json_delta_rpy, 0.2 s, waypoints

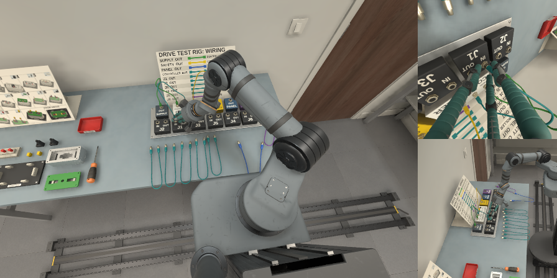R 586 249 77, 37 53 -76, -52 80 31, 30. Base. Head -8 62. Camera 5 160 904, 46 -7 -88, -14 -99 0

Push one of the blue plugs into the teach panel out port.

{"arm": {"position": {"x": -14.0, "y": -20.2, "z": 14.0}, "rotation": {"roll": -3.7, "pitch": -3.4, "yaw": 4.6}}, "head": {"pan": -0.1, "tilt": 0.0}}
